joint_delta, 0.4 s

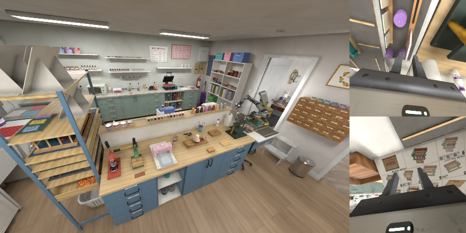R joints 118 5 -114 76 -85 44 43, 580 94 162, 56 37 -74, -55 83 0, 51. L joints 125 66 -120 40 -63 98 -77, 452 585 168, 22 -26 -94, 78 63 1, 26. Torso joints 356. Base. Camera 1217 2644 1199, 22 -84 -49, -96 -28 5

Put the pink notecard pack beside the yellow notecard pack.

R500500500500500500499500 L475505503508509476510500 B500500500
